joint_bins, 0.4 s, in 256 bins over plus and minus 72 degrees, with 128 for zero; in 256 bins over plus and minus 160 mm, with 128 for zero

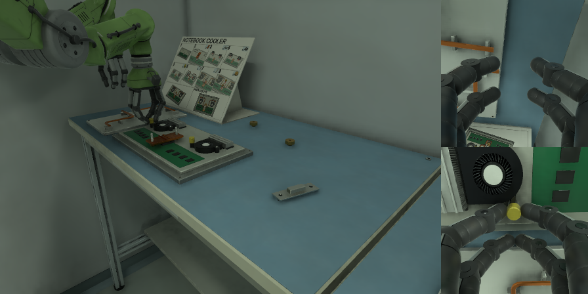R joints -35 4 37 59 136 125 -9, 455 67 37, 0 0 -100, -100 0 0, 12, tips 19 -14 147, 18 14 147, -18 7 147, -18 -7 147. L joints 17 -4 37 85 108 161 8, 459 317 108, 1 0 -100, -12 99 0, 29, tips 18 23 146, 18 -22 147, -18 -23 146, -18 23 146. Torso joints 824. Base. Camera 89 -707 283, 59 70 -39, 76 -65 -1

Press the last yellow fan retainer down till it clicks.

128 127 129 128 127 130 127 0 127 136 125 128 116 124 128 122 123 128 135 123 128 128 128 128 128 128 128 59 128 128 128 128 128 128 128 128 128 128 128 128 128 128 128 128
